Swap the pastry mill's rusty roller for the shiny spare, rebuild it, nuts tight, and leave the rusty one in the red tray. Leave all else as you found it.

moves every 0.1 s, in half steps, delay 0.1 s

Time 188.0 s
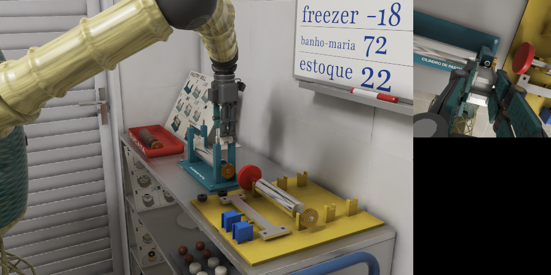C517 R516585551500600500541500409028e493491440

hold
hold
R498516500
R498536502
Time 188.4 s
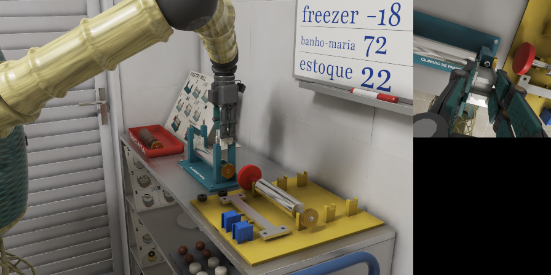C517 R516587551500600500541500409028e494491440

R500554502
R500562500
R498562500
R498558500
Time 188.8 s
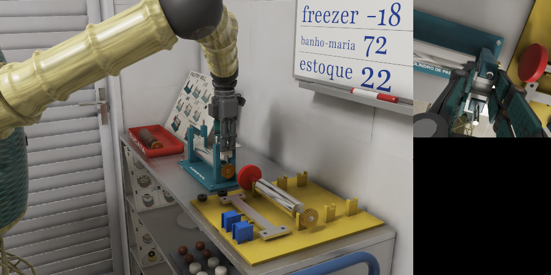C517 R516598551500600499541500409028e496495442

R500540500
R500524500
R498510500
hold
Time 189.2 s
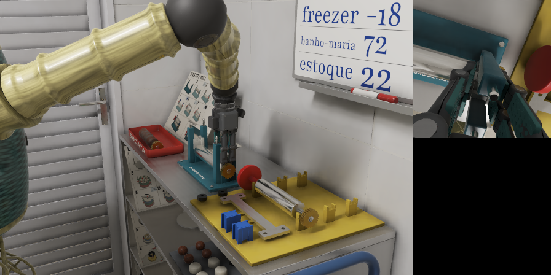C517 R516606551500600500541500409028e497499444

hold
hold
R500502500500500500516
hold
hold
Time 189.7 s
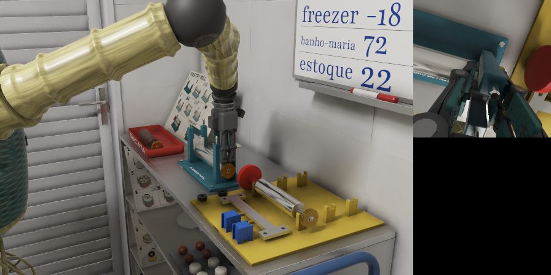C517 R516606551500600500541500409034e497499444

R500500502
R500488502
R498470500
R498446500
